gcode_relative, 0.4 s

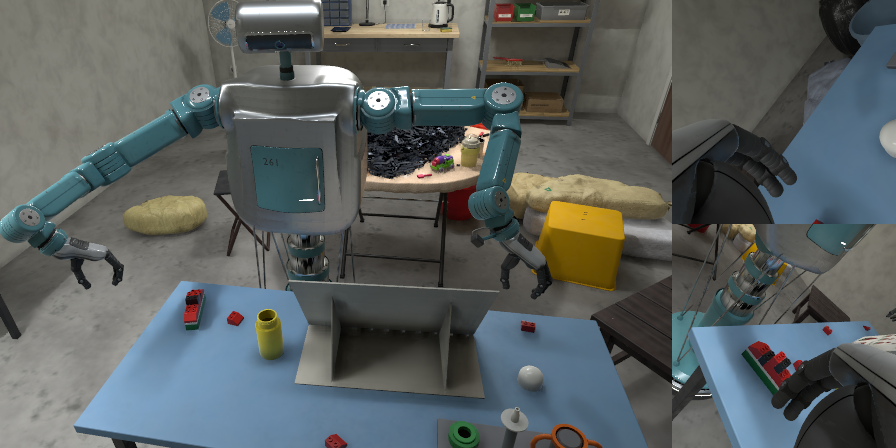R 461 -398 164, 0 0 -100, -46 89 0, 47, tips 15 16 124, 24 78 125, 7 78 125. L 330 605 150, 0 -1 -100, -29 -96 1, 47, tips 15 -15 124, 24 -78 126, 6 -78 125. Base. Camera 1250 351 859, -84 -17 -52, -18 98 -3

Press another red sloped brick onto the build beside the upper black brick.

T1 G91 G1 X0.0 Y0.0 Z0.0 A0.0 B0.0 C0.0 S47.3
T2 G91 G1 X-18.6 Y41.8 Z-67.4 A0.3 B0.1 C7.5 S47.1
